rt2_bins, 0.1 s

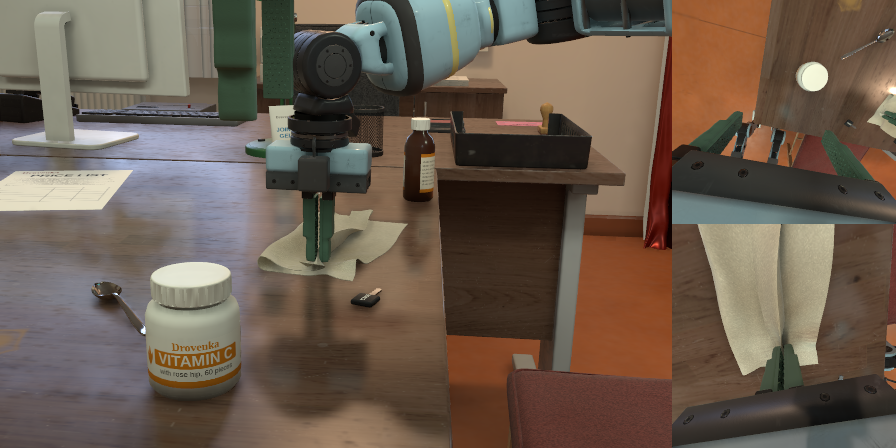R 492 -421 23, 1 0 -100, -100 3 -1, 4. L 482 -73 236, 0 0 -100, 0 -100 0, 110. Camera 378 409 283, 11 -96 -26, -99 -11 1

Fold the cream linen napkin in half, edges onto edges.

0 130 128 130 128 128 126 242 128 128 128 128 128 128 0
